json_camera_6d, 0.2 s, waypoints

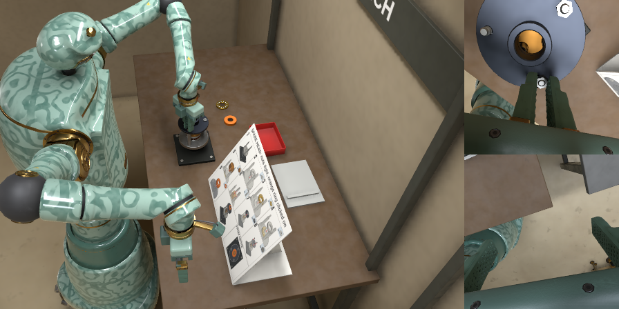R -119 243 1082, -4 67 74, 11 74 -66, 110. L -154 -100 1599, -5 67 74, 70 55 -45, 12. Base. Camera 1290, 5 -67 -74
{"right": {"position": [-0.119, 0.243, 1.082], "rotation": [0.993, -0.052, 0.102, 0.107, 0.740, -0.664], "gripper": 0.110}, "left": {"position": [-0.154, -0.100, 1.599], "rotation": [0.711, -0.497, 0.497, 0.701, 0.555, -0.448], "gripper": 0.012}, "base": [0.000, 0.000, 0.000]}

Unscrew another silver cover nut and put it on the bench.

{"right": {"position": [-0.119, 0.243, 1.082], "rotation": [0.993, -0.052, 0.102, 0.107, 0.740, -0.664], "gripper": 0.110}, "left": {"position": [-0.154, -0.100, 1.599], "rotation": [0.712, -0.497, 0.497, 0.700, 0.556, -0.448], "gripper": 0.027}, "base": [0.000, 0.000, 0.000]}
